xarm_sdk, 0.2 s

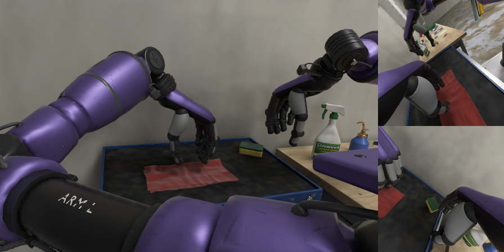R 720 -46 136, 0 0 -100, 100 0 0, 89, tips 26 25 218, 37 139 219, 7 140 219, -22 141 213, -48 145 191. L 730 294 64, 0 0 -100, -5 100 0, 60, tips 26 -39 217, 37 -125 220, 7 -125 219, -22 -126 212, -48 -130 191. Camera 12 541 431, 90 -29 -32, -29 -96 5
right.set_servo_cartesian([720.3, -45.6, 135.9, 179.8, -0.1, 90.2])
right.set_gripper_position(449)
right.move_thumb(26.2, 24.9, 217.8)
right.move_index(36.5, 139.3, 219.4)
right.move_middle(7.0, 140.3, 219.2)
right.move_ring(-21.8, 141.4, 212.7)
right.move_little(-48.3, 144.5, 191.1)
left.set_servo_cartesian([730.4, 294.2, 64.3, -179.8, 0.0, -177.4])
left.set_gripper_position(301)
left.move_thumb(26.1, -38.9, 217.4)
left.move_index(36.9, -124.5, 219.6)
left.move_middle(6.9, -124.9, 218.9)
left.move_ring(-21.7, -125.7, 212.3)
left.move_little(-48.0, -129.8, 191.4)

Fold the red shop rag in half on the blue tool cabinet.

right.set_servo_cartesian([720.2, -46.1, 136.0, 179.8, 0.1, 90.2])
right.set_gripper_position(456)
right.move_thumb(26.3, 24.1, 217.8)
right.move_index(36.5, 139.9, 219.3)
right.move_middle(7.0, 140.7, 219.4)
right.move_ring(-21.8, 141.5, 212.7)
right.move_little(-48.4, 145.1, 191.5)
left.set_servo_cartesian([729.4, 294.6, 61.3, -179.8, 0.0, -177.4])
left.set_gripper_position(304)
left.move_thumb(26.3, -38.9, 217.4)
left.move_index(36.9, -124.7, 219.6)
left.move_middle(6.9, -124.7, 218.9)
left.move_little(-47.9, -129.7, 191.4)
